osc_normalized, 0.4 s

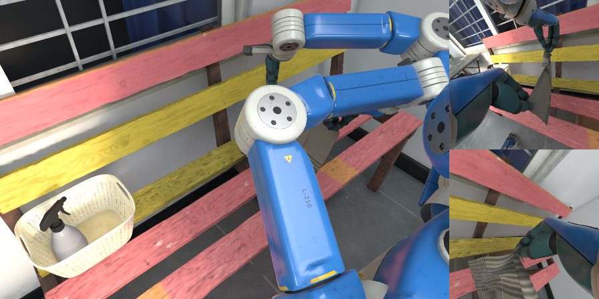R 617 -204 368, 0 -1 -100, 69 -72 0, 0, tips 16 42 126, 22 53 126, 4 49 126. L 390 -198 368, 24 -25 -94, -72 -69 1, 0, tips 14 -35 126, 20 -48 125, 4 -47 126. Base. Camera 113 395 866, 53 -46 -71, -64 -77 2

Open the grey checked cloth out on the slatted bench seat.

[0.000, 0.000, 0.000, 0.000, 0.000, 0.000, 1.00, 0.000, 0.000, 0.000, 0.000, 0.000, 0.000, 0.000, 0.000, 0.000, 0.000, 0.000, 0.000, 0.000, 0.000, 0.000, 0.99, 0.000, 0.000, 0.000, 0.000, 0.000, 0.000, 0.000, 0.000, 0.000, 0.000, 0.000, 0.000]
